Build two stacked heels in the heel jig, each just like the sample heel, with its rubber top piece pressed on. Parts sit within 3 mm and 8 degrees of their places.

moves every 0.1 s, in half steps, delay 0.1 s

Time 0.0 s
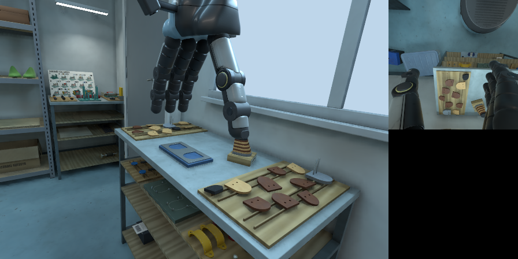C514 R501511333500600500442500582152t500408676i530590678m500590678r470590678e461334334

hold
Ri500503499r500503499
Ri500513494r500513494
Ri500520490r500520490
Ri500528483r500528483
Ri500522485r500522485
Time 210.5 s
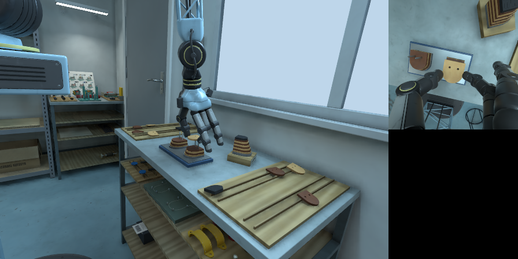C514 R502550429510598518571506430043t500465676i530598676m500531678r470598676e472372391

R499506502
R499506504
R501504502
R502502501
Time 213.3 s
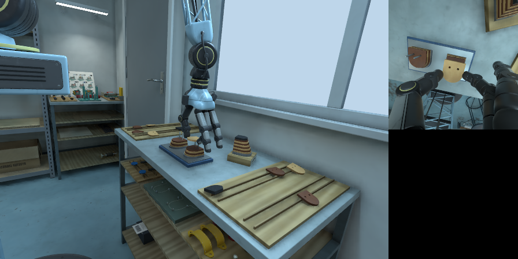C514 R502551429497600507570507429043t500465676i530598676m500531678r470598676e469374405

R500498500503500497500
R501498498504500493500
R501498496505500491500
R501500498504498493500
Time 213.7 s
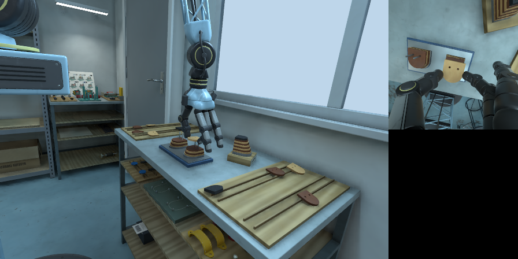C514 R503551429500600509570506429043t500465676i530598676m500531678r470598676e469373404

R501500498504498493500
R499500496504500493500
hold
R500498500502500499500
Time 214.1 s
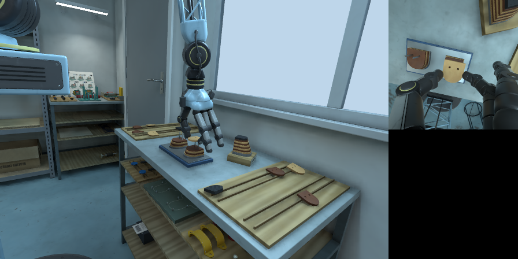C514 R503551428505599512571505430043t500465676i530598676m500531678r470598676e469372400

hold
hold
hold
R499500502
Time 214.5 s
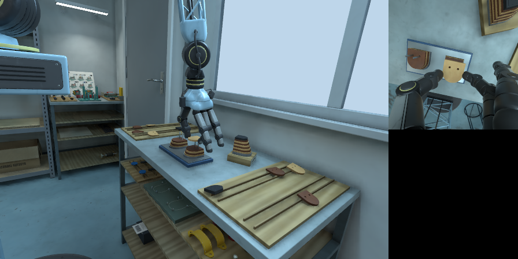C514 R503551428506599513571505430043t500465676i530598676m500531678r470598676e470372399

R499502502
hold
R500502500
R498504499
R498504499
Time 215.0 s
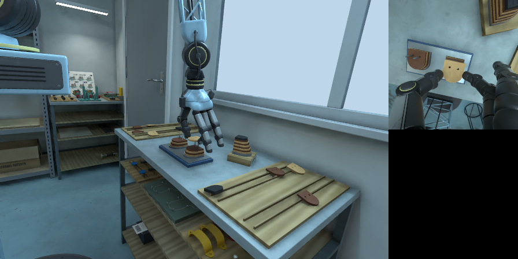C514 R503551429506599513571505430043t500465676i530598676m500531678r470598676e470372399

hold
R500502500
R500504500
R500504500
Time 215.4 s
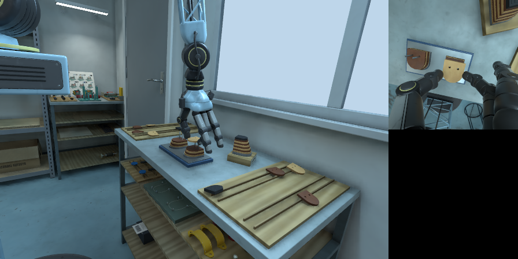C514 R502552429506599513571505430043t500465676i530598676m500531678r470598676e471373399

R501504498
R501504498
R502504501
Rt500507498i500501499m500491498r500500499
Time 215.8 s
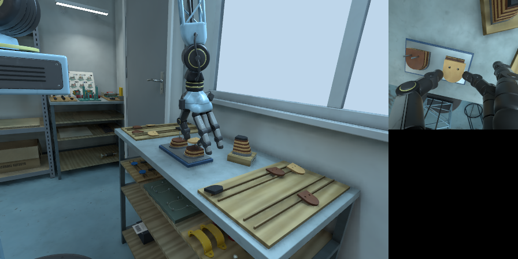C514 R502553428505599513571505430043t500465676i530598676m500531678r470598676e471374399

hold
hold
R501502498i500498501r500497501
R500506500
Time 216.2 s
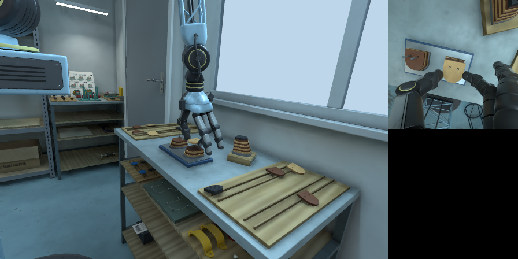C514 R503553429506599513571505430043t500465675i530598675m500531678r470597675e472374399

R500508500
R500508500
R500508500
R500508500
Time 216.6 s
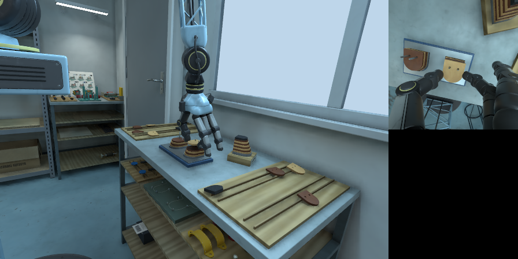C514 R503554429506599513571505430043t500465675i530596676m500531678r470595676e473375399

R500508500
R500508500
R500510500
R500510500
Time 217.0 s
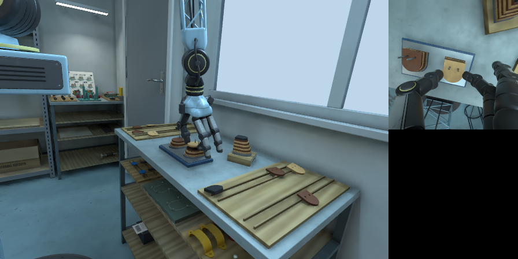C514 R503556429505599513571505430043t500465675i530596676m500531678r470594676e474377400

R498508499
R498504499
R500500500t500504500i500500499m500495500r500501500
R500500500i500504498r500506498
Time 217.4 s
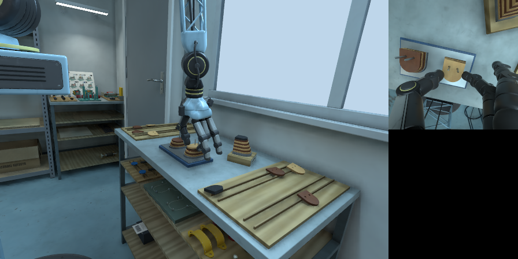C514 R502558429506599513571505430040t500467675i530596676m500530677r470594676e476378400

Ri500507496m500494499r500508496
Ri500507496r500507496
hold
Ri500504498r500504498
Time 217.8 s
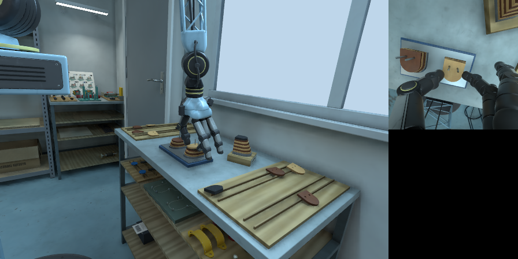C514 R502558429505599513571505430040t500467675i530601673m500530678r470601673e476378399

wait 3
Rt500502499m500496499
Rt500501500m500499500
R499502498t500499500m500501500
hold
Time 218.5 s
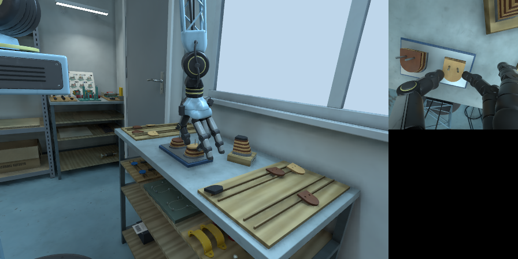C514 R502558429505599513571505430041t500467675i530605671m500531678r470605671e476378399

Rt500498500m500501500
R500502500m500501500
Rt500495500m500504500
Rt500491501i500508495m500508500r500508495
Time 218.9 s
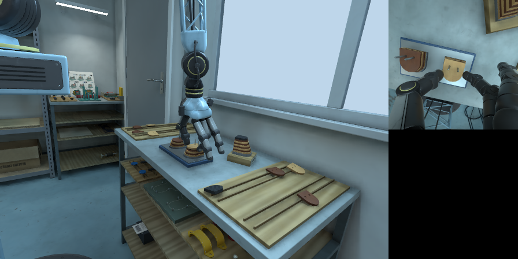C514 R502558429505599513571505430044t500465675i530605671m500532678r470605671e476378399

Rt500491501i500513491r500513491
Rt500495500i500515489r500515489
Rt500499500i500511491m500501500r500511491
Ri500507494r500507494
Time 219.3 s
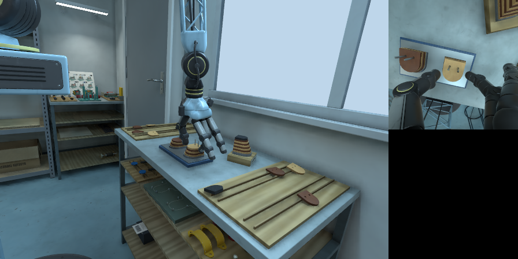C514 R502558429506599513571505430059t500457676i530617664m500539679r470616664e476378400

Ri500504497r500504496
Ri500503498
Rr500502499
hold
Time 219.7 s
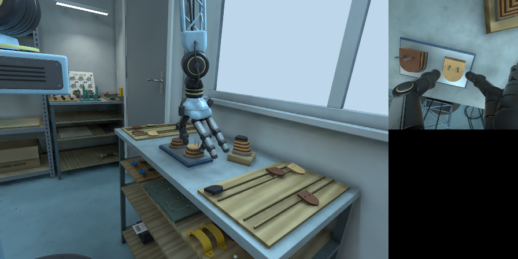C514 R502558429506599513571505430059t500458676i530625657m500539679r470623657e476378400

hold
R500490500
R500480500
R502466499500502500500
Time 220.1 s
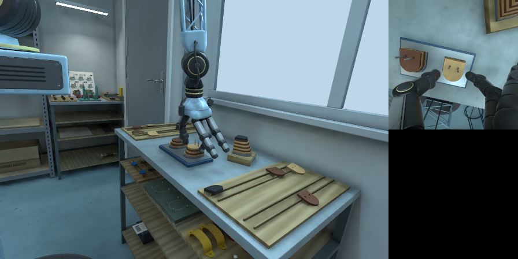C514 R502557429505599513571505430058t500458676i530625657m500539679r470625657e475377399

R510456494
R526456480498504499500
R546462467498508499500
R562476457498512499500
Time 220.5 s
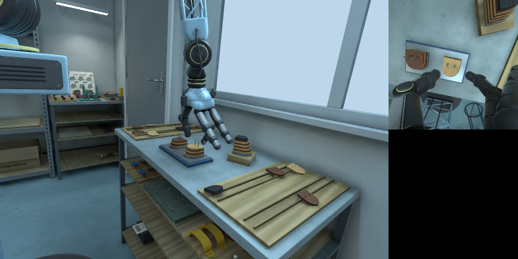C514 R505549426506599512570504428058t500458676i530625657m500539679r470624657e469371398

R568490448498514499500
R569496446498514499500
R569498446498514499500
R570498449496512499500
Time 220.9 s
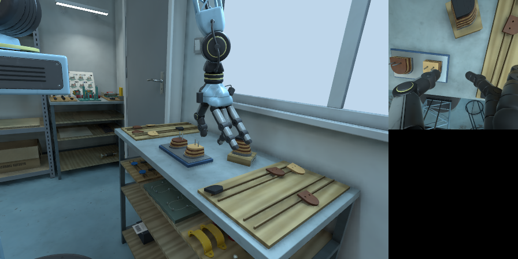C514 R519545416507599511562504422058t500458676i530625657m500539679r470624657e470371393

R572498456496512499500
R579504464496512499500
R583510469498512499500
R585512472498512499500
